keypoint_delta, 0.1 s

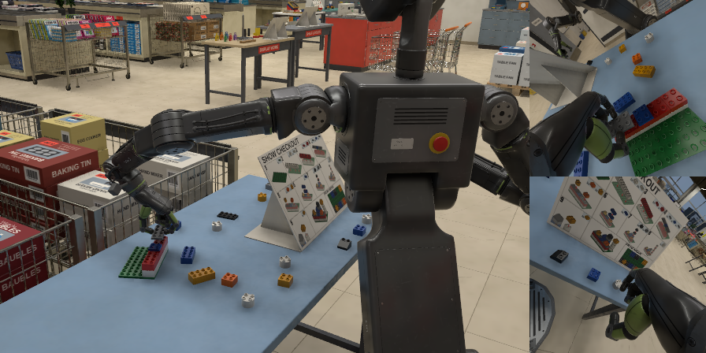R 412 648 1509, 0 100 0, -79 0 62, 26, tips 16 18 106, 16 76 108, 6 43 74, -10 40 67, -21 39 60. L -279 683 1348, 0 100 1, -100 0 5, 16, tips 17 -25 107, 17 -67 108, 6 -45 62, -10 -42 56, -22 -42 51. Base. Camera 748, 1 35 94, 100 -2 0

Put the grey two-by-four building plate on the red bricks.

R500500500504500497496500503t501499500i500500500m500500500r500500500l499501499 L499504500516501498486500498t501487494i502514494m500500500r500500500l501501501 B500500500
